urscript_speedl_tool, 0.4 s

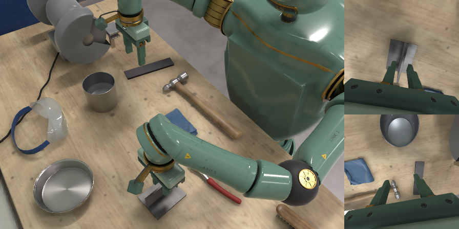R -113 595 719, -1 100 0, -61 0 79, 60. L -26 688 336, -1 100 1, -66 -1 75, 27. Camera 747, 0 78 63, 100 0 0

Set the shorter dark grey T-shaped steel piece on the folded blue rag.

speedl(in_tool([0.000, 0.000, 0.000, 0.00, 0.00, 0.00]), a=5) # right
rq_move(116) # right
speedl(in_tool([0.001, -0.002, 0.026, 0.00, 0.00, 0.00]), a=5) # left
rq_move(191) # left
